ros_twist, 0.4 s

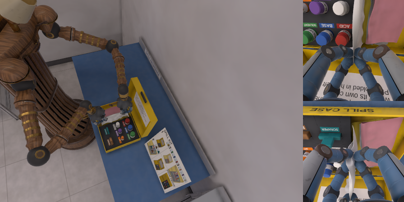R 503 -232 959, 28 9 -95, 27 95 17, 9, tips 0 -15 176, 11 2 173, 1 13 174, -14 1 175. L 682 -150 993, 6 -12 -99, -95 29 -10, 6, tips 0 14 178, 13 0 177, 3 -11 176, -11 3 175. Base. Camera 793 -830 2392, 6 50 -86, 99 7 11

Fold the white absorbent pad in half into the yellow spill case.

right_twist: {linear: {x: -0.018, y: 0.037, z: -0.045}, angular: {x: 0.00, y: 0.00, z: 0.00}}
right_gripper: {position: 0.000}
right_thumb: {thumb_x: 0.000, thumb_y: 0.000, thumb_z: 0.000}
right_index: {index_x: 0.000, index_y: 0.000, index_z: 0.000}
right_middle: {middle_x: 0.000, middle_y: 0.000, middle_z: 0.000}
right_ring: {ring_x: 0.000, ring_y: 0.000, ring_z: 0.000}
left_twist: {linear: {x: -0.011, y: 0.026, z: -0.047}, angular: {x: 0.00, y: 0.00, z: 0.00}}
left_gripper: {position: 0.000}
left_thumb: {thumb_x: 0.000, thumb_y: 0.000, thumb_z: 0.000}
left_index: {index_x: 0.000, index_y: 0.000, index_z: 0.000}
left_middle: {middle_x: 0.000, middle_y: 0.000, middle_z: 0.000}
left_ring: {ring_x: 0.000, ring_y: 0.000, ring_z: 0.000}
cmd_vel: {linear: {x: 0.000, y: 0.000}, angular: {z: 0.000}}
